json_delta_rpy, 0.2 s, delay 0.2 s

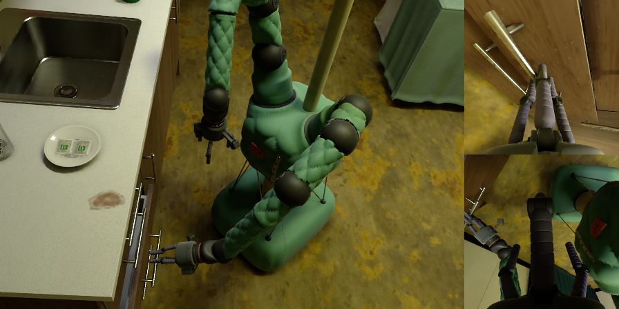R 359 -103 740, 0 0 -100, -82 -57 0, 102. L 692 -11 515, 67 -67 -34, 24 -24 94, 19. Camera 983 509 1822, -48 -40 -78, -72 69 8

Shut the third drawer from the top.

{"left": {"position": {"x": 7.9, "y": -8.7, "z": -0.1}, "grip": 0.00}}
